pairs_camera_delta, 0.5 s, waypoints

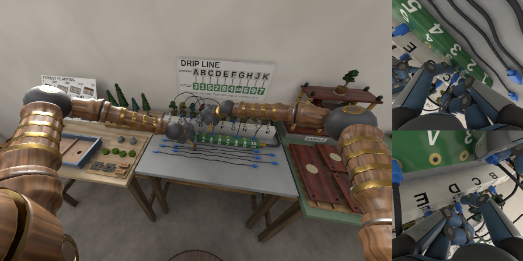R 40 -80 977, -39 8 92, -44 -89 -11, 0, tips 0 33 125, 22 0 179, 0 -27 67, -23 2 179. L -51 10 941, 17 3 99, -11 99 -1, 0, tips 0 -33 124, 24 0 176, 0 27 67, -21 -5 175. Base. Camera 702, 0 -73 -68

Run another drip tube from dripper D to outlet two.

R: position x=-2 y=-16 z=-9 rotation rx=-3.0 ry=-1.1 rz=+1.2 thumb thumb_x=+0 thumb_y=+1 thumb_z=-4 index index_x=-1 index_y=+0 index_z=-1 middle middle_x=+1 middle_y=+36 middle_z=-41 ring ring_x=+1 ring_y=-2 ring_z=-1 | L: position x=+1 y=-22 z=-12 rotation rx=-0.6 ry=-1.4 rz=+1.9 grip=+1 thumb thumb_x=+0 thumb_y=-2 thumb_z=-3 index index_x=+0 index_y=+0 index_z=+0 middle middle_x=+1 middle_y=-35 middle_z=-41 ring ring_x=-7 ring_y=+11 ring_z=-1 | base forward=+0 left=+0 turn_left=+0.0
